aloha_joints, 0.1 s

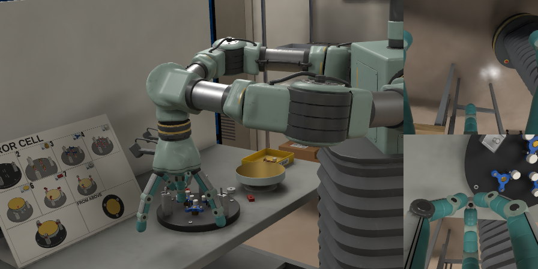R joints 97 21 -104 84 -111 95 10, 555 -96 128, 0 0 -100, -93 -38 0, 10, tips 0 -13 146, 11 6 147, -11 6 146. L joints 103 46 -97 90 -118 113 -83, 535 285 213, 0 0 -100, 0 -100 0, 142, tips 0 82 147, 71 -41 147, -71 -41 147. Torso joints 430. Base. Camera 491 1294 647, 0 -96 -27, -100 2 -6
[1.806, 0.797, -1.695, 1.577, -2.054, 1.970, -1.443, 1.00, 0.000, 0.082, 0.147, 0.071, -0.041, 0.147, -0.071, -0.041, 0.147, 1.699, 0.371, -1.813, 1.460, -1.938, 1.665, 0.174, 0.07, 0.000, -0.013, 0.146, 0.011, 0.006, 0.147, -0.011, 0.006, 0.146, 0.430, 0.000, 0.000, 0.000]

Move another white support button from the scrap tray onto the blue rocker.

[1.806, 0.797, -1.695, 1.577, -2.054, 1.970, -1.442, 1.00, 0.000, 0.082, 0.147, 0.071, -0.041, 0.147, -0.071, -0.041, 0.147, 1.713, 0.360, -1.809, 1.453, -1.929, 1.680, 0.169, 0.00, 0.000, -0.010, 0.145, 0.006, 0.003, 0.144, -0.006, 0.004, 0.144, 0.430, 0.000, 0.000, 0.000]
